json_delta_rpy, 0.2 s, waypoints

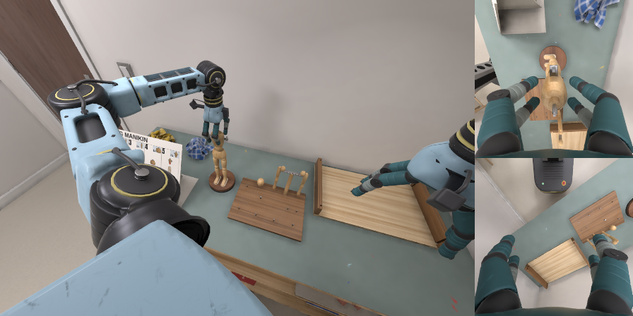R 412 7 435, 0 0 -100, 0 100 0, 112, tips 19 -66 131, 19 66 131, -19 66 131, -19 -66 131. L 372 526 290, 1 1 -100, 87 50 2, 45, tips 19 30 131, 19 -31 131, -19 -31 131, -19 31 131. Base. Head 52 46. Camera 104 66 711, 43 55 -72, 78 -62 0

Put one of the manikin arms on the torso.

{"right": {"position": {"x": -0.1, "y": -0.1, "z": 0.1}}, "left": {"position": {"x": 1.8, "y": -5.2, "z": 21.4}, "rotation": {"roll": -0.2, "pitch": -0.1, "yaw": 0.3}, "grip": 0.41, "thumb": {"thumb_x": 0.0, "thumb_y": -0.1, "thumb_z": 0.0}, "index": {"index_x": 0.0, "index_y": 0.1, "index_z": 0.1}, "middle": {"middle_x": 0.0, "middle_y": 0.8, "middle_z": 0.0}, "ring": {"ring_x": 0.0, "ring_y": 0.7, "ring_z": 0.0}}, "base": {"forward": 0.0, "left": 0.2, "turn_left": 0.0}, "head": {"pan": -0.1, "tilt": 0.0}}
